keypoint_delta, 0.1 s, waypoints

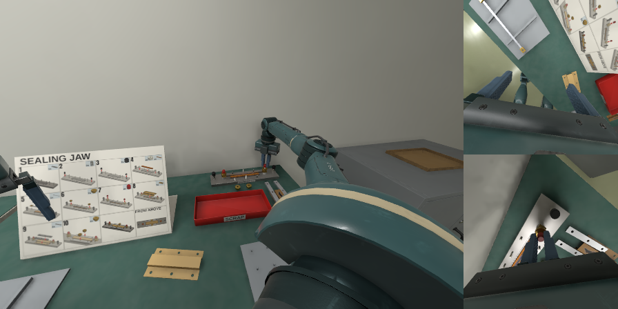R 173 412 680, 1 100 0, 84 -1 -55, 14. L -378 229 156, 0 100 0, 63 0 78, 110. Base. Head -51 28. Camera 1316, 0 47 89, 100 0 0

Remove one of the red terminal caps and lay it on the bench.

R500492501505499495495499502 L500500500 B500500500 E503499
